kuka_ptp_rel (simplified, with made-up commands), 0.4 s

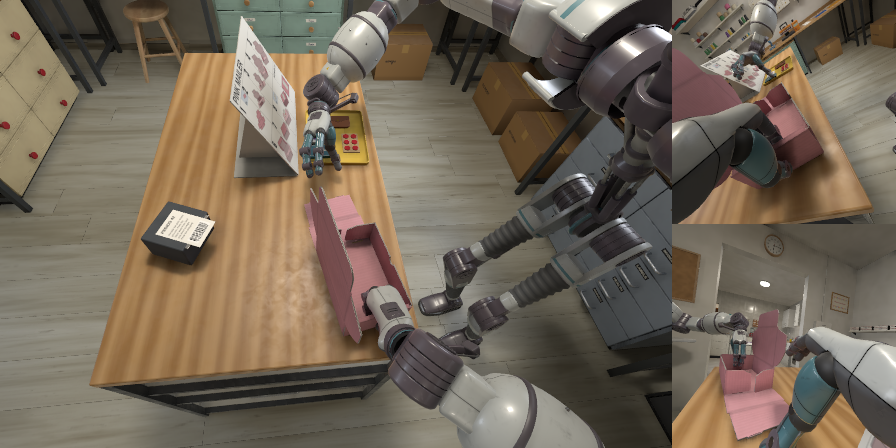R joints 107 79 -115 103 11 46 79, 577 -296 921, -1 76 -65, 58 54 62, 119, tips 21 -26 144, 30 136 150, 6 138 150. L joints 65 51 -50 115 89 -65 -43, 573 112 860, 0 -10 -100, -1 100 -10, 4, tips 21 -46 152, 29 -70 154, 6 -71 154. Torso joints 456. Base. Camera 774 295 1574, -21 -52 -83, -96 29 6

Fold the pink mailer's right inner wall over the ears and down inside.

R: PTP_REL {A1 0.02, A2 0.14, A3 0.95, A4 -2.13, A5 -3.63, A6 4.32, A7 -4.65}
R: SET_thumb({thumb_x -0.1, thumb_y 5.7, thumb_z 4.1})
R: SET_index({index_x -0.1, index_y -6.4, index_z 3.3})
R: SET_middle({middle_x 0.1, middle_y -6.0, middle_z 3.4})
L: PTP_REL {A1 -2.22, A2 1.23, A3 1.49, A4 -0.95, A5 4.67, A6 3.06, A7 -4.69}
L: GRIP(0.0)
